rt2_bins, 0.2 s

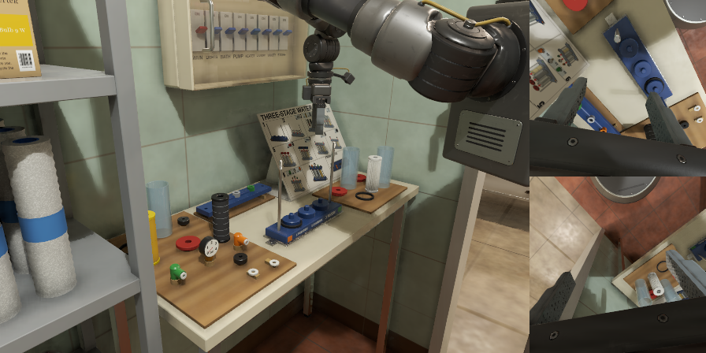R 293 -128 421, 0 0 -100, 0 100 0, 110. L 523 237 254, 0 0 -100, -94 35 0, 72. Base. Camera -403 741 481, 88 -33 -34, -35 -94 1

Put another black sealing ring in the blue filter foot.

0 128 128 128 128 128 128 0 128 128 128 128 128 128 88 140 128 120
